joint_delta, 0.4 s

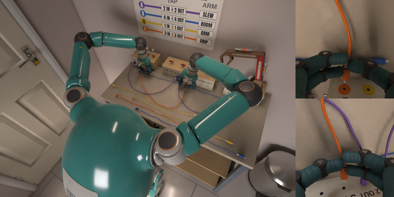R joints 124 63 -93 99 108 -64 -31, 541 -99 38, 4 24 -97, -1 97 24, 0, tips 0 -10 130, 12 4 130, -12 9 132. L joints 131 65 -103 99 106 -72 -35, 544 176 37, 3 0 -100, 2 100 0, 1, tips 0 12 131, 12 -3 130, -12 -9 131. Torso joints 367. Base. Camera -105 -336 826, 47 39 -79, 51 -85 -12

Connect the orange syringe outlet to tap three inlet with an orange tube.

R495494502484501499490500t500509495i500495497m500490495 L496493499491493506505499t500489493i500504498m500510495
